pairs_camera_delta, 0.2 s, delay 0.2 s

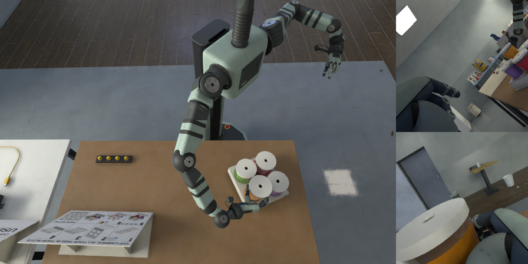R 258 256 924, 44 -68 59, 90 37 -25, 73, tips 11 -5 105, 17 82 106, 3 80 106, -11 78 102. L 659 -288 1092, -14 90 40, 25 -36 90, 61, tips 13 11 103, 13 -89 104, 6 -36 62, -8 -34 56. Base. Camera 1106, -5 -48 -87

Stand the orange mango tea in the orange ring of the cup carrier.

R: position x=+3 y=+21 z=+37 rotation rx=+0.5 ry=+0.2 rz=-0.1 grip=-15 thumb thumb_x=+4 thumb_y=+36 thumb_z=+0 index index_x=+0 index_y=-16 index_z=+3 middle middle_x=+1 middle_y=-14 middle_z=-1 ring ring_x=+0 ring_y=-2 ring_z=+0 | L: position x=+0 y=-1 z=+0 rotation rx=-0.1 ry=+0.1 rz=+0.0 grip=-1 thumb thumb_x=+1 thumb_y=-1 thumb_z=+0 middle middle_x=+0 middle_y=+0 middle_z=+0 ring ring_x=+0 ring_y=+0 ring_z=+0 | base forward=+0 left=+0 turn_left=+0.0
